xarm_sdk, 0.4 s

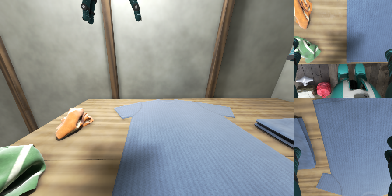R 368 -294 1107, 1 0 -100, 0 100 0, 126, tips 0 -75 146, 12 74 147, -12 74 147. L 543 122 1223, 1 0 -100, 0 -100 0, 126, tips 0 75 145, 12 -74 147, -12 -74 147. Base. Head 3 18. Camera 201 5 1085, 95 5 -31, 5 -100 0
right.set_servo_cartesian([367.7, -294.5, 1106.6, -180.0, 0.7, -179.9])
right.set_gripper_position(850)
right.move_thumb(0.0, -74.9, 145.6)
right.move_index(11.5, 73.6, 146.7)
right.move_middle(-11.5, 73.6, 146.7)
left.set_servo_cartesian([542.6, 122.3, 1222.7, 179.9, -0.8, 0.0])
left.set_gripper_position(850)
left.move_thumb(0.0, 75.1, 145.4)
left.move_index(11.5, -74.1, 146.5)
left.move_middle(-11.5, -74.1, 146.5)
base.move(0.0, 0.0, 0.0)
head.move(2.9, 18.4)

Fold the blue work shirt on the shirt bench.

right.set_servo_cartesian([369.1, -294.4, 1102.1, -179.9, 0.2, -180.0])
left.set_servo_cartesian([546.3, 122.7, 1214.2, 179.9, 0.0, 0.0])
